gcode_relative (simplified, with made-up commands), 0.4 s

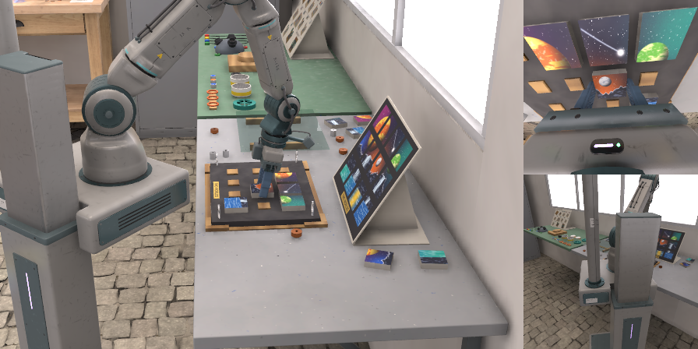R 382 -182 39, -14 16 -98, -75 -66 0, 55. Base. Camera -943 -1161 822, 73 54 -41, 60 -80 0

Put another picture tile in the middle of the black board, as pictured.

G91 G1 X0.1 Y0.0 Z-4.7 A0.0 B0.0 C0.0 S45.2
